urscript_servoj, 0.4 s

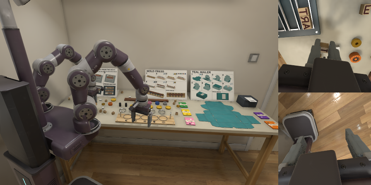R joints 42 -2 38 109 1 35 -42, 285 -387 146, 0 1 -100, 0 -100 -1, 94. L joints -9 26 25 99 0 30 105, 440 127 80, 1 -1 -100, 99 12 1, 21. Torso joints 682. Base. Camera -384 -703 674, 82 41 -41, 45 -89 1
servoj([0.7286, -0.0299, 0.6563, 1.9060, 0.0107, 0.6140, -0.7379]) # right
rq_move(0) # right
servoj([-0.1581, 0.4573, 0.4384, 1.7203, 0.0087, 0.5151, 1.8408]) # left
rq_move(198) # left
set_torso([0.682])
set_base([0.000, 0.000, 0.0000])

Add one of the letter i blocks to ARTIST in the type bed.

servoj([0.7273, -0.0292, 0.6565, 1.9052, 0.0094, 0.6129, -0.7355]) # right
servoj([0.0043, 0.3007, 0.5428, 1.9500, -0.0078, 0.3456, 1.9299]) # left
rq_move(211) # left
